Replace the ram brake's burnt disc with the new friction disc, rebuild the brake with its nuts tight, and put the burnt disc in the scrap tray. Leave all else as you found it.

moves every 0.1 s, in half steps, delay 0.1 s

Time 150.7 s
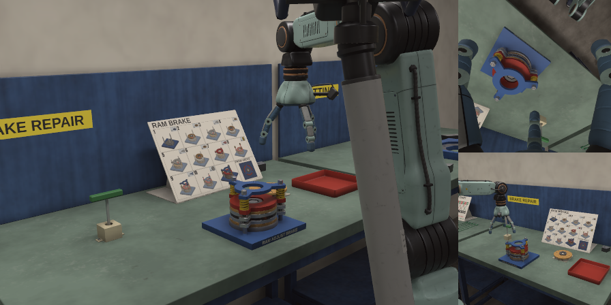C512 R542555529500600500433500426142t500418647i571541647m429541647e573494447

hold
R500496500
R500486500e502488500
R500474500e502472500
R500464500e504462500
R500456500e502460500
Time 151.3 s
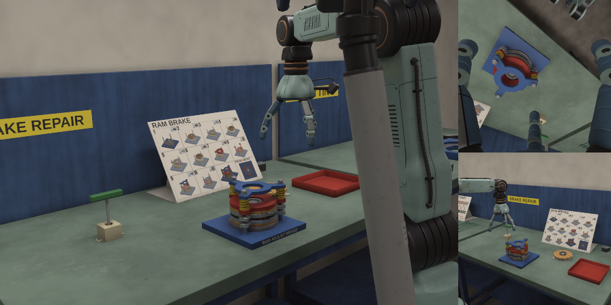C512 R542551529500600500433500426142t500418647i571541647m429541647e573491447

R500446500e502460502
R500452500e502460502
R498458500e502460500
R498460502e502460500
R500460502e502460500
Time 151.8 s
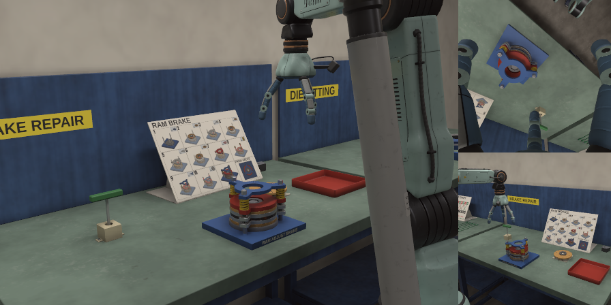C512 R541538529500600500433500426142t500418647i571541647m429541647e573480448

R500458500e502460500
R500458500e502458500
R500456500e502456500
R498460502e502456500
R498458502e502456500
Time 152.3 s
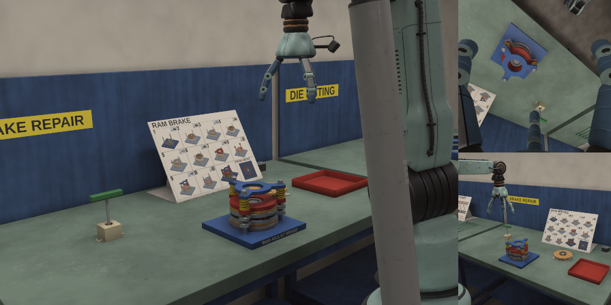C512 R542526529500600501433500426142t500418647i571541647m429541647e574469448

R500458500e502454498
R500460500e504452498
R500470500e504452498
R500482500e504460498
R502494500e502478500
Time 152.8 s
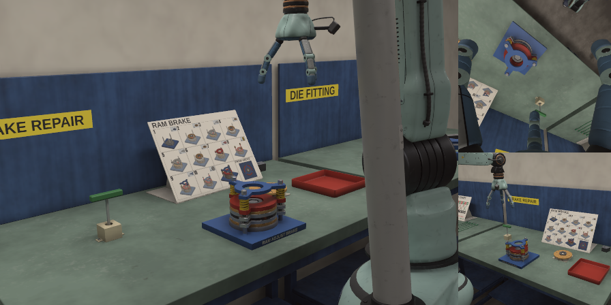C512 R541516529500600500433500426142t500418647i571541647m429541647e574456448

hold
hold
hold
hold
hold
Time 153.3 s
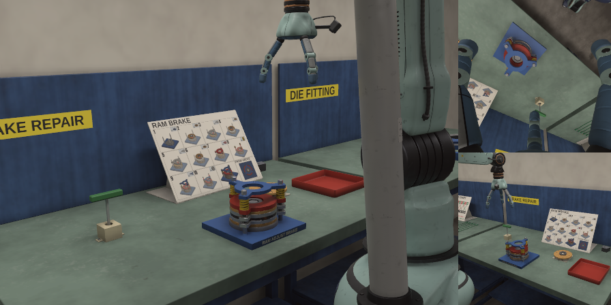C512 R542516529500600500433500426142t500418647i571541647m429541647e574453448

B505496500
B515489500
B526482500
B535475500
B541471500
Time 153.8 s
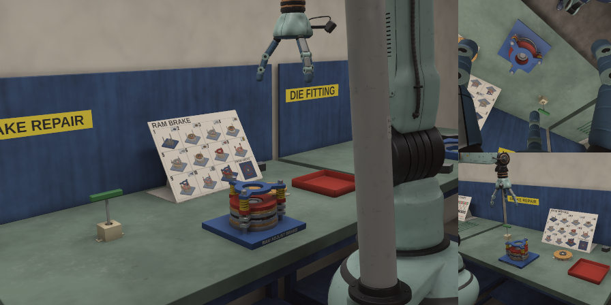C512 R540515538500600501433500426142t500418647i571541647m429541647e573453455

B544469500
B543470500
B540472500
B532477500
B522484500
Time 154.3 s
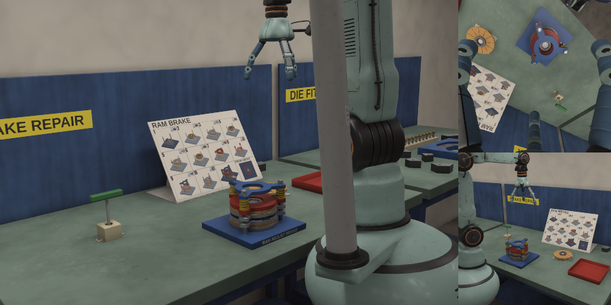C512 R533516567500600500433500426142t500418647i571541647m429541647e566453482

B511492500
hold
hold
hold
hold
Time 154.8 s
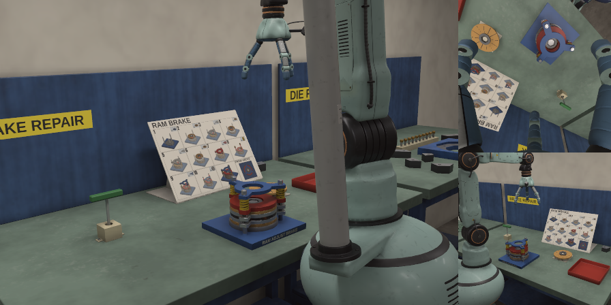C512 R532516571500600500433500426142t500418647i571541647m429541647e565453490

hold
hold
R500500498
hold
hold
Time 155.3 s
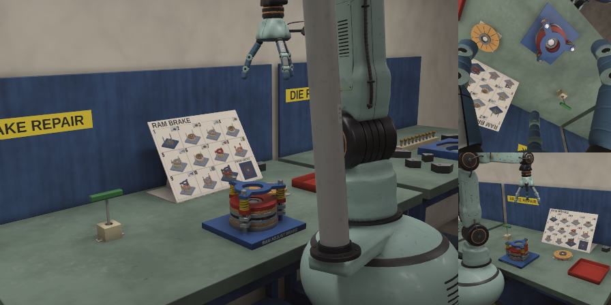C512 R532516571500600500433500426142t500418647i571541647m429541647e565453490

R486506499500512500500t500507500i494497500m506497500
R468514496500526500500t500512500i490494500m510494500
R445524491500534500500t500511500i490494500m510494500
R425534488500536500500t500509499i491495499m509495499
R411542486500538500500t500506500i491495500m509495500
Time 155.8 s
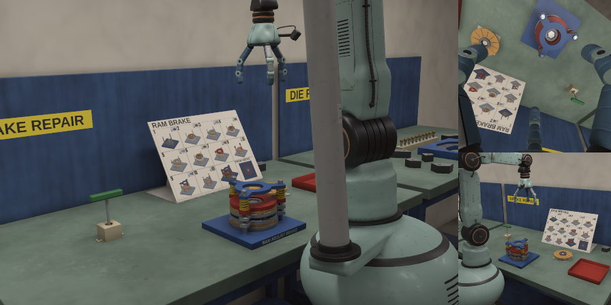C512 R523520570500600500420501441123t500430647i560535647m440535647e564453492

R403544485500540502500t500505500i490495500m510495500
R397546485500540502500t500505500i490494500m510494500
R397548483500538502500t500507500i490494500m510494500
R395550483500536502500t500508500i490494500m510494500
R395550483500536502500t500508500i490494500m510494500
